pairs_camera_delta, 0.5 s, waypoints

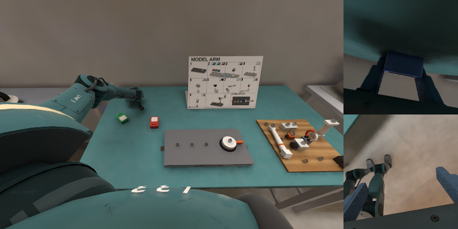R 462 195 134, 0 71 71, 86 36 -36, 110. L -265 -125 899, -36 -12 93, -90 31 -31, 46. Base. Head 31 45. Camera 553, 0 -71 -71

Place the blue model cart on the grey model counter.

L: position x=+33 y=+3 z=-43 rotation rx=-0.5 ry=+2.0 rz=+2.0 grip=-3 | base forward=+0 left=+0 turn_left=+0.0
